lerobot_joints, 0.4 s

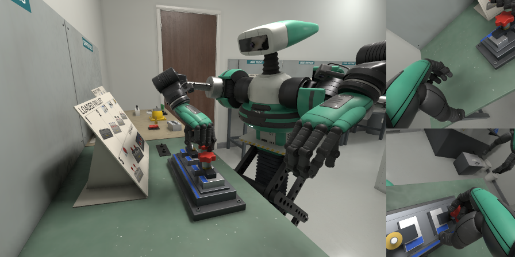R joints 106 20 -89 78 125 -73 -57, 484 60 124, 1 -1 -100, -38 93 -1, 30, tips 15 15 124, 17 75 125, 6 44 74, -10 40 66, -21 39 60. L joints 149 97 -118 122 92 -74 7, 439 345 171, 0 0 -100, -94 35 0, 72, tips 15 -3 125, 21 -90 125, 4 -91 126, -13 -91 122, -28 -92 108. Torso joints 209. Base. Camera 825 486 335, -58 -77 -26, -80 60 0
{"right_j1.pos": 105.6, "right_j2.pos": 19.9, "right_j3.pos": -89.0, "right_j4.pos": 78.3, "right_j5.pos": 124.9, "right_j6.pos": -72.8, "right_j7.pos": -57.2, "right_grip.pos": 31, "right_thumb_x.pos": 15.0, "right_thumb_y.pos": 14.7, "right_thumb_z.pos": 124.1, "right_index_x.pos": 16.6, "right_index_y.pos": 74.8, "right_index_z.pos": 125.5, "right_middle_x.pos": 6.3, "right_middle_y.pos": 43.6, "right_middle_z.pos": 74.2, "right_ring_x.pos": -9.8, "right_ring_y.pos": 40.0, "right_ring_z.pos": 66.0, "right_little_x.pos": -21.5, "right_little_y.pos": 39.1, "right_little_z.pos": 59.7, "left_j1.pos": 149.2, "left_j2.pos": 97.0, "left_j3.pos": -118.3, "left_j4.pos": 122.3, "left_j5.pos": 92.3, "left_j6.pos": -73.6, "left_j7.pos": 7.3, "left_grip.pos": 75, "left_thumb_x.pos": 14.9, "left_thumb_y.pos": -3.2, "left_thumb_z.pos": 124.6, "left_index_x.pos": 21.2, "left_index_y.pos": -90.0, "left_index_z.pos": 125.4, "left_middle_x.pos": 3.8, "left_middle_y.pos": -90.7, "left_middle_z.pos": 125.7, "left_ring_x.pos": -12.8, "left_ring_y.pos": -90.9, "left_ring_z.pos": 121.9, "left_little_x.pos": -27.7, "left_little_y.pos": -92.2, "left_little_z.pos": 107.8, "t1.pos": 208.5, "forward.pos": 0.0, "left.pos": 0.0, "turn_left.pos": 0.0}

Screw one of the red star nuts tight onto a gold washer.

{"right_j1.pos": 105.1, "right_j2.pos": 14.6, "right_j3.pos": -88.5, "right_j4.pos": 72.5, "right_j5.pos": 124.2, "right_j6.pos": -73.1, "right_j7.pos": -57.4, "right_grip.pos": 36, "right_thumb_x.pos": 15.0, "right_thumb_y.pos": 14.1, "right_thumb_z.pos": 125.0, "right_index_x.pos": 15.2, "right_index_y.pos": 85.4, "right_index_z.pos": 125.4, "right_middle_x.pos": 6.3, "right_middle_y.pos": 43.6, "right_middle_z.pos": 74.4, "right_ring_x.pos": -9.9, "right_ring_y.pos": 40.0, "right_ring_z.pos": 66.2, "right_little_x.pos": -20.8, "right_little_y.pos": 39.1, "right_little_z.pos": 59.1, "left_j1.pos": 149.2, "left_j2.pos": 96.9, "left_j3.pos": -118.3, "left_j4.pos": 122.3, "left_j5.pos": 92.3, "left_j6.pos": -73.6, "left_j7.pos": 7.3, "left_grip.pos": 75, "left_thumb_x.pos": 14.9, "left_thumb_y.pos": -3.3, "left_thumb_z.pos": 124.7, "left_index_x.pos": 21.2, "left_index_y.pos": -89.7, "left_index_z.pos": 125.4, "left_middle_x.pos": 3.8, "left_middle_y.pos": -90.8, "left_middle_z.pos": 125.7, "left_ring_x.pos": -12.8, "left_ring_y.pos": -91.1, "left_ring_z.pos": 121.9, "left_little_x.pos": -27.7, "left_little_y.pos": -92.0, "left_little_z.pos": 107.8, "t1.pos": 208.5, "forward.pos": 0.2, "left.pos": 0.1, "turn_left.pos": 0.0}
